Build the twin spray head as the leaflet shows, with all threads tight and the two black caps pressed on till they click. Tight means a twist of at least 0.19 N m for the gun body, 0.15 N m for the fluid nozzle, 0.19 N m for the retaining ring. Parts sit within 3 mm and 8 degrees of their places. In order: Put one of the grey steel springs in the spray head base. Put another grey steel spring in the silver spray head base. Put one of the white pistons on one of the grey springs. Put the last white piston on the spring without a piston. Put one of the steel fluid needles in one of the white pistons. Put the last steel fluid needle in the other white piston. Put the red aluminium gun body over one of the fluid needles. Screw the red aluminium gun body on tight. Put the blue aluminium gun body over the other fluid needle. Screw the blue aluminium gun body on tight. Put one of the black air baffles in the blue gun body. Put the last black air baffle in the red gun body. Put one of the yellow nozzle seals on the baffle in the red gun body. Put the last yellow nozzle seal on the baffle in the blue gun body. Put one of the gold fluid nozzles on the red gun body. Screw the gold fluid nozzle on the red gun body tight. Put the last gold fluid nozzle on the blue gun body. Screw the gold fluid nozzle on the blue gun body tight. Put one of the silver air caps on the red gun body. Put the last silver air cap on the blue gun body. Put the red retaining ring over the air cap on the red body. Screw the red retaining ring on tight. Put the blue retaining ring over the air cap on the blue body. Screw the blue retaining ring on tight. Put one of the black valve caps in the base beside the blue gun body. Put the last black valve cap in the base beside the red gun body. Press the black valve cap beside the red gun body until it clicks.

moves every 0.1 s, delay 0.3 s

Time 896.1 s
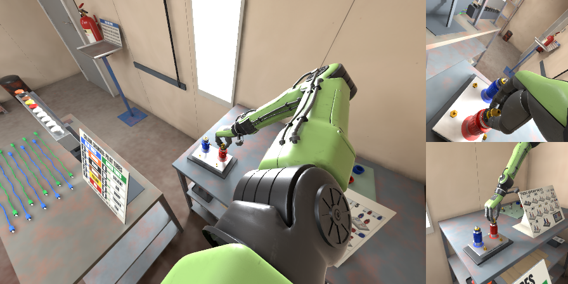C550 R514663380502600503416500554011t515532624i524558625m505558625r490541561e570557338 E448550

R500501500499515500500r500501498
R500500499500516500500
R500500499499516501500
R500500500499515501500
R499500500499515500500
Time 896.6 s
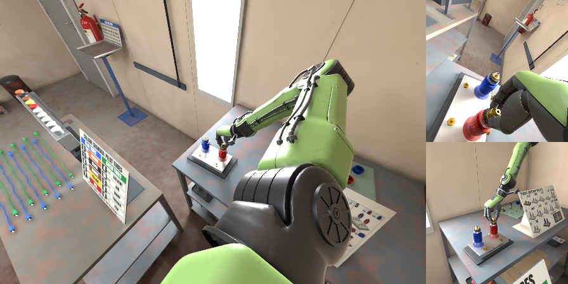C550 R514663380500600499435501576012t515531625i523558625m507558625r490542557e568556339 E448550

R499500499500516499500
R499501499501516500500
R499501499501515502500
R500501499500515503500
R500501499500513504500
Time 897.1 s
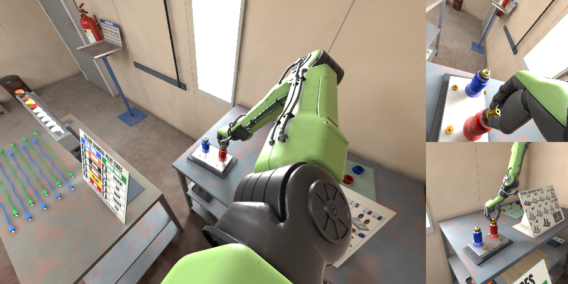C550 R514663380500600499458501591012t515532624i524558625m507559625r490543556e562552343 E448550

R499501499500508502500
hold
hold
Rt503525491i498489496m499488495
Rt501511497i499495498m499495498
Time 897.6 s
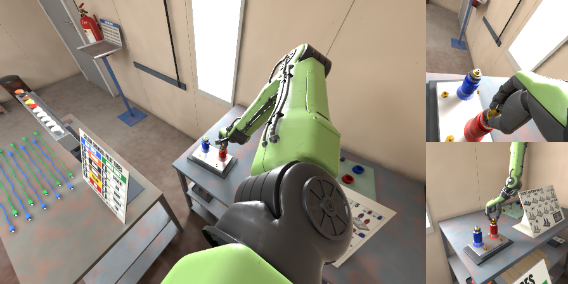C550 R514663380495600501478498598011t515532624i524558625m507559625r490543556e555550346 E448550

Rt500499500i500501500m500501500
Rt500498500i500502500m500502500
R500500500t500497500i500503500m501503500
Rt500497500i500504500m500503500
Rt501492500i500509500m500510500r500499503
Rt501494500i500508500r500499505
Rt500497500m500506500r500499505
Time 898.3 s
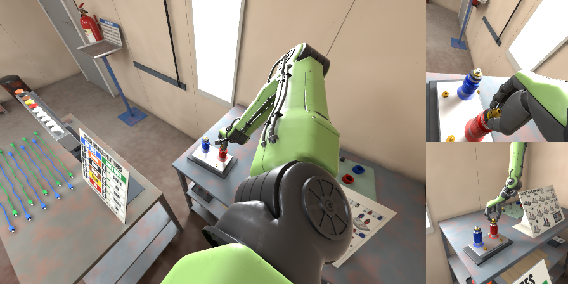C550 R514663380495600501478498598017t514529625i524560625m507561625r490543556e554550346 E448550

Rm500501500r500499505
Ri500501500r500499505
R500500500499495498500
R499499500499489496500
R499499500499485496500
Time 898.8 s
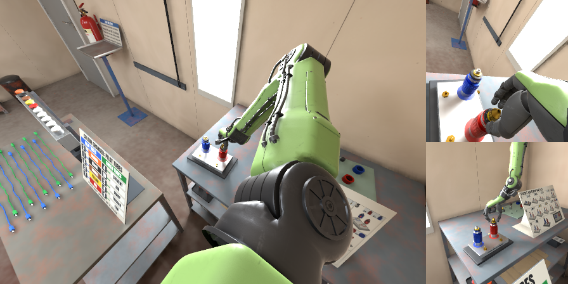C550 R514663380495600501478498598032t515523625i524570625m507571625r490541561e555550346 E448550

R500499500499484497500
R500500500499484499500
R500500500500484501500
R500500500501485501500
R500500500501485500500
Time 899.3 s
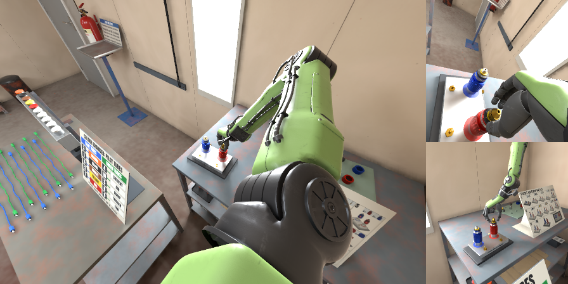C550 R514663380500600499460501592032t515523625i524570625m507571625r490541566e559551344 E448550

R499500500500485500500
R499500499500485500500
R500500499500484500500
R500500500501484500500
R500499499502485499500
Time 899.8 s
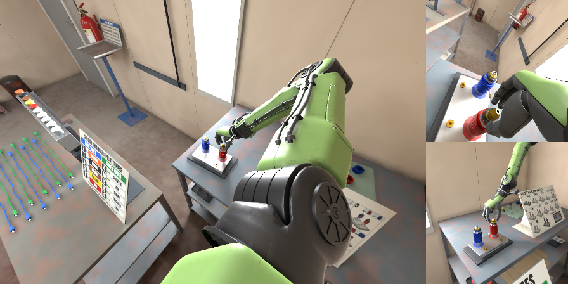C550 R514663380501600499436501577032t515523625i524570625m507571625r490541566e568555340 E448550

R499499499504485499500
R499498499505485498500
R499499498505484498500
R499499498506484498500
R500500498506485498500
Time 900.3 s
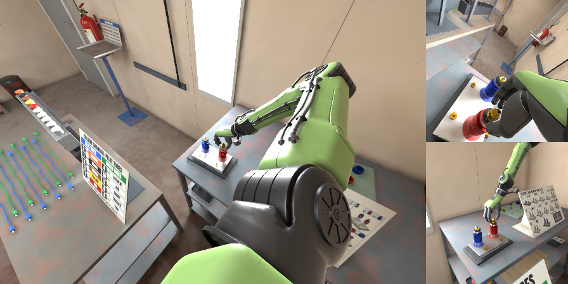C550 R514663380502600502417500556032t515523625i524570625m507571625r490541566e570557338 E448550

R500500499504490498500
hold
hold
hold
Rt500506500i500495500m499495500
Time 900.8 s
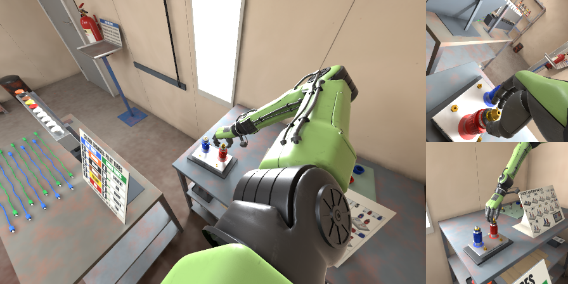C550 R514662379503599513406499533032t515523625i524570625m507571625r490541566e571558337 E448550

hold
Rt500506500i500495500m500495500
Rt500505500i500495500m500495500
Rt500500499i500495500m500495500
Ri500495500m500494500
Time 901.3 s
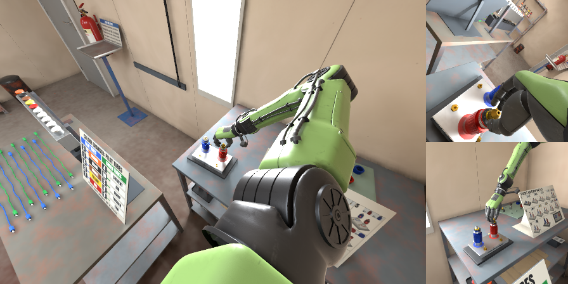C550 R514662379504599513406499533023t515528625i524566625m506566625r490541566e571558337 E448550

Rt500499500i500495500m500494500
Ri500495500m500499500
Ri500495500
Rt500505499i499498499m500496498
R501501500499502501500t501515495i498494497m500491496r500500498
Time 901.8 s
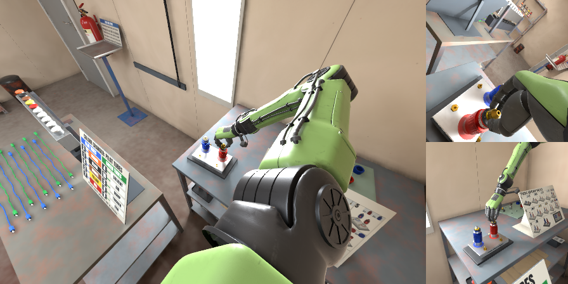C550 R514662379504599513406499533016t515528624i524559626m506559626r490541566e571558337 E448550

R501501501497508501500t502522493i498491496m499488495r500500497
R501500501495513502500
R500500501494515502500i498490496r500500497
R500501501494516502500t502520493m500489495r500500497
R500501501495516502500t503520493i497489496
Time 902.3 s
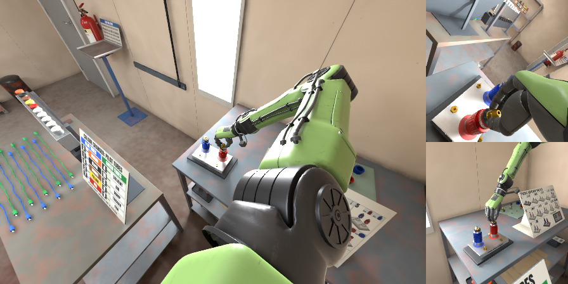C550 R514662380503599510408499540012t515530624i524557625m506558625r490541563e571558338 E448550

R501501501496516502500t503522492m500488495r500501497
R501501501497515501500t504525491i498488495m499487494
R500501500498515501500t504526490i498487495r500501497
R500501500499516500500
R501500500500516500500r500501498
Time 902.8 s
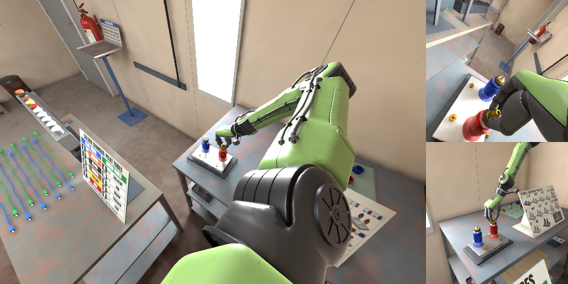C550 R514663380501600500423500564011t514531624i523557625m506558625r490541559e570557339 E448550

R500500500499515500500
R500500500499515500500
R500501500499516499500
R500501499500516499500
R500501499501516500500
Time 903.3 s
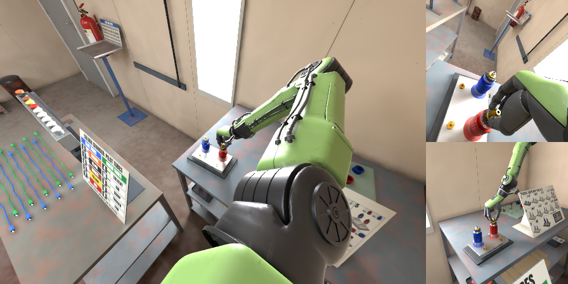C550 R514663380500600498443501582010t514531624i525556625m504557625r490543556e567555340 E448550

R501501499501515502500
R501501499501515504500i496486494
R501501499501513504500
hold
R500501499500502501500
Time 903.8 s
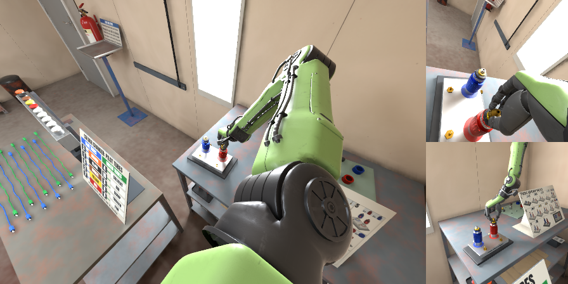C550 R514663380498600499469500595010t514532624i525557625m504557625r490543556e557551345 E448550

hold
hold
Rt502516495i498491496m501492496
Rt500503499i500498499m500499499
Rt500499500i500501500m500501500
Rt500498500i500502500m499502500
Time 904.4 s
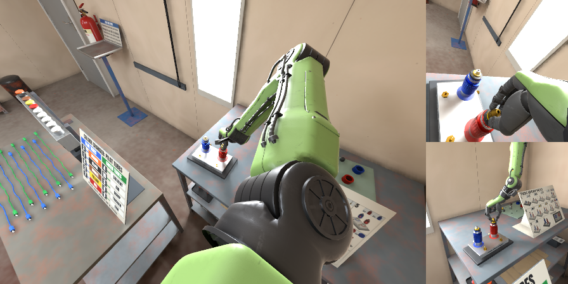C550 R514663380495600501478498598011t514531624i523558625m505558625r490543556e554550346 E448550

Rt500497500i499503500m500503500
Rt500494500i500508500m500507500r500499501
R500500500t501493500i500512500m501511500r500499505
Rt501496501i500509500m501508500r500498506
Ri500504500m502504500r500498506
Rr500499505
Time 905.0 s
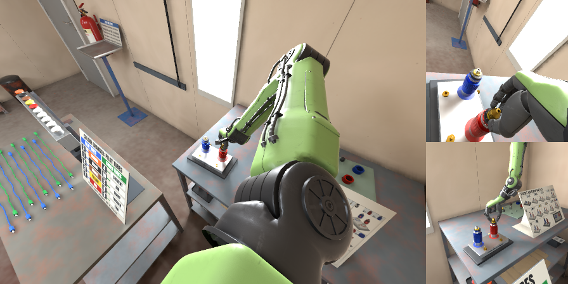C550 R514663380495600500478499598023t514526624i523564625m504564625r490542557e554550346 E448550

R500500500500498499500i500499500
R499500500500492497500
R499500500499487496500r500500501
R499500500499484497500
R500499500499484499500
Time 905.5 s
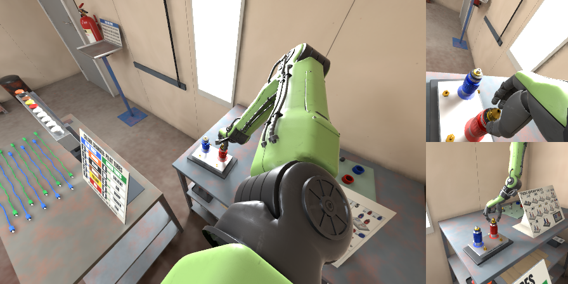C550 R514663380496600500476499597032t515523625i523570625m506570625r490540565e554550346 E448550

R500499500499484500500
R500499499500484501500
R500500499501485500500
R499501499501485500500
R499500500501485500500
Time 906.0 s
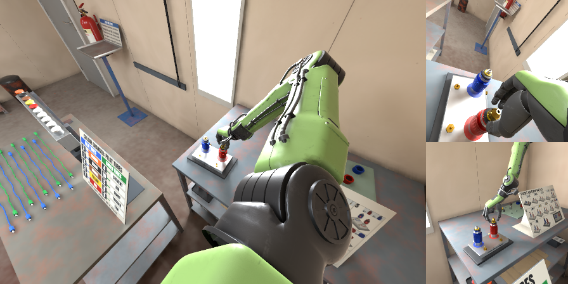C550 R514663380500600498450502586032t515523625i523570625m506570625r490540566e562552342 E448550

R500500500500484500500
R500499500500484500500
R500500500501485500500
R500499500503485499500
R500499499505485498500
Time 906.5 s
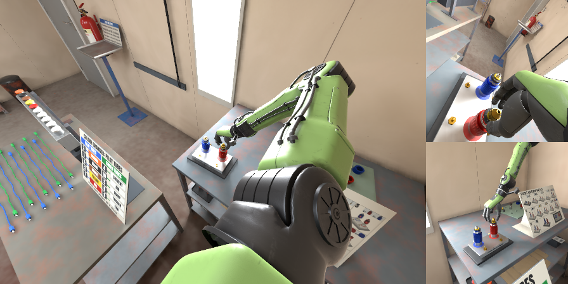C550 R514663380501600499430501571032t515523625i523570625m506570625r490540566e569556339 E448550

R500499498505485498500
R500500498506485498500
R500499499506484498500
R500499499505487498500
R500499500503493499500
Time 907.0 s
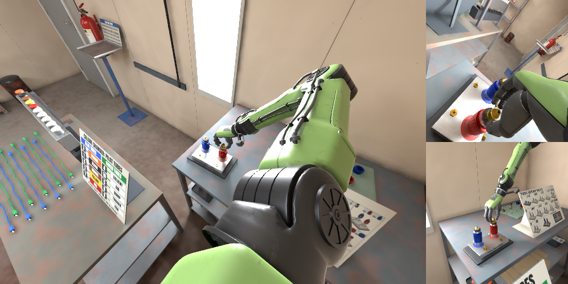C550 R514663379503600506412499547032t515523625i523570625m506570625r490540566e571558338 E448550

hold
hold
R499500499t500504500i500497500m500498500
Rt500506500i500495500m500495500
Rt500506500i500495500
R500500500t500506500i500495500m500495500
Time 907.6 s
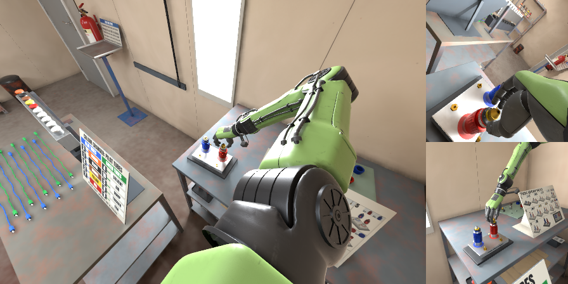C550 R514663380503599513406499533032t515523625i523570625m506570625r490540566e571558337 E448550

Rt500505500i500495500m500495500
Rt500500499i500495500m500495500
Rt500499499i500494500m500495500
Ri500494500m500495500
Rt500504499i500498499m500499499
